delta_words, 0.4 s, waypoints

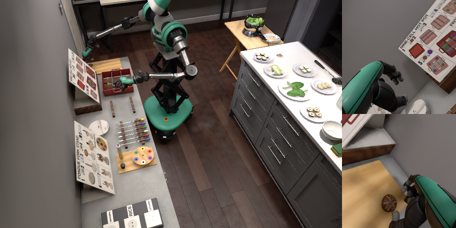R -758 1384 1913, 1 100 0, -78 0 -63, 30, tips 16 16 107, 16 78 107, 6 43 74, -10 41 66, -21 39 59. L -380 1202 1337, -60 74 -29, 78 63 -1, 31, tips 15 -24 124, 23 -70 125, 6 -70 125, -10 -40 66, -22 -38 59. Base. Camera 1435, 0 74 67, 100 0 0

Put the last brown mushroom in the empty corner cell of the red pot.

R right 4 down 45 near 7 tipleft 1t500500499i500500500m500500500r500500500l500500500 L right 1 up 1 away 1 tipaway 0 open 1t500500500i500500500m500501500r500500500l500500500 B500500500
